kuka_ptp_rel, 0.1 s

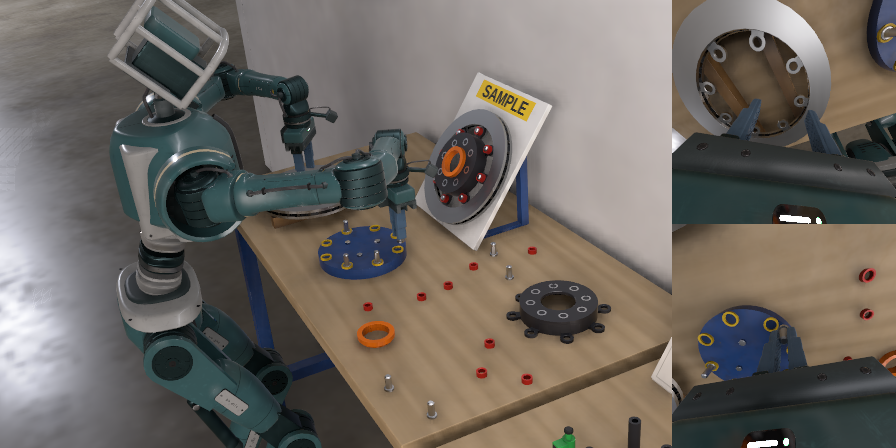R joints 98 36 -104 101 -86 80 -120, 458 -142 83, 0 -1 -100, 7 -100 1, 11. L joints 89 59 -84 129 -88 94 -144, 350 214 127, 1 0 -100, -55 -84 0, 62. Torso joints 377. Base. Camera -75 -1711 968, 22 86 -45, 94 -30 -13

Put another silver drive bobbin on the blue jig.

R: PTP_REL {A1 0.35, A2 -1.15, A3 -0.34, A4 -0.40, A5 0.40, A6 -0.25, A7 0.64}
R: GRIP(7.0)
L: PTP_REL {A1 -0.07, A2 0.13, A3 -0.02, A4 -0.03, A5 -0.05, A6 -0.08, A7 -0.16}
